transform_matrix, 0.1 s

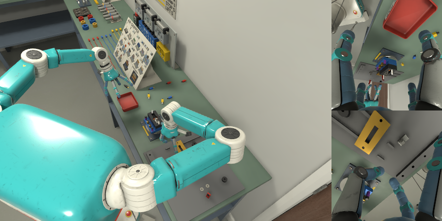R 407 -227 121, -2 0 -100, -70 72 1, 17, tips 0 -15 123, 95 0 110, 0 15 123, -96 0 109. L 567 137 168, -8 -44 -90, 81 49 -32, 126, tips 0 73 123, 73 0 123, 0 -73 123, -73 0 123. Base. Camera -145 -409 1057, 59 22 -77, 39 -92 3
right matrix: -0.718 -0.695 -0.015 0.407 -0.696 0.718 0.000 -0.227 0.011 0.011 -1.000 0.121; gripper: 0.017; thumb: 0.000 -0.015 0.123; index: 0.095 0.000 0.110; middle: 0.000 0.015 0.123; ring: -0.096 0.000 0.109
left matrix: -0.580 0.811 -0.085 0.567 0.753 0.493 -0.436 0.137 -0.312 -0.316 -0.896 0.168; gripper: 0.126; thumb: 0.000 0.073 0.123; index: 0.073 0.000 0.123; middle: 0.000 -0.073 0.123; ring: -0.073 0.000 0.123
base: 0.000 0.000 0.000

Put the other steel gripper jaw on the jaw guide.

right matrix: -0.737 -0.676 -0.003 0.375 -0.676 0.737 0.001 -0.256 0.002 0.003 -1.000 0.102; gripper: 0.016; thumb: 0.000 -0.014 0.123; index: 0.096 0.000 0.108
left matrix: -0.579 0.811 -0.084 0.567 0.753 0.493 -0.436 0.137 -0.312 -0.316 -0.896 0.167
